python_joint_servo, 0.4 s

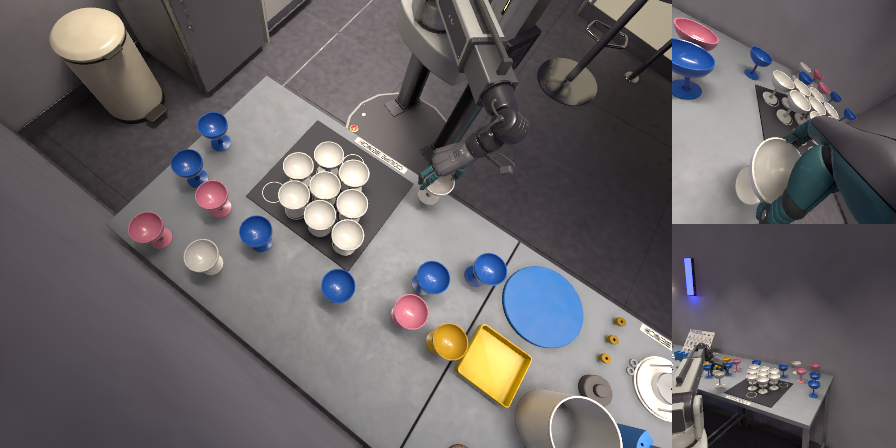R joints -63 96 112 -36 -89 79, 425 509 131, 0 0 -100, 95 -31 0, 82, tips 15 -1 122, 24 96 121, 6 95 123, -8 29 70, -16 30 61. Torso joints 630. Base. Camera 940 718 981, -22 -27 -94, -85 52 5
arm.servo_j([-1.102, 1.677, 0.112, -0.633, -1.559, 1.384])
arm.gripper.move(0.082)
arm.move_thumb(0.015, -0.001, 0.122)
arm.move_index(0.024, 0.096, 0.121)
arm.move_middle(0.006, 0.095, 0.123)
arm.move_ring(-0.008, 0.029, 0.070)
arm.move_little(-0.016, 0.030, 0.061)
torso.move(0.630)
base.move(0.000, 0.000, 0.000)

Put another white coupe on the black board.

arm.servo_j([-1.006, 1.732, 0.077, -0.648, -1.667, 1.454])
arm.gripper.move(0.067)
arm.move_thumb(0.016, 0.008, 0.123)
arm.move_index(0.024, 0.091, 0.122)
arm.move_middle(0.006, 0.091, 0.123)
arm.move_ring(-0.008, 0.028, 0.065)
arm.move_little(-0.016, 0.030, 0.057)
